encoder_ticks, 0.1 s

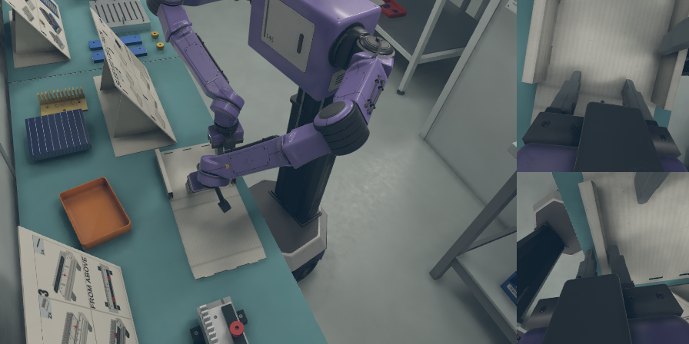R joints 96 4 58 103 -73 -69 44, 349 42 879, 0 0 -100, 96 -29 0, 25. L joints 98 34 46 94 -34 -41 -68, 464 91 870, -12 -49 -86, -97 24 0, 66. Torso joints 835. Base. Camera 877 742 1820, -46 -47 -75, -79 61 10
3135,2097,2712,3223,1222,1265,2544,25,3159,2432,2567,3119,1661,1580,1273,66,835,0,0,2048

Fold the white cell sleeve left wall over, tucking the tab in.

3139,2098,2715,3224,1227,1262,2543,28,3157,2431,2565,3116,1658,1581,1270,66,834,0,0,2048
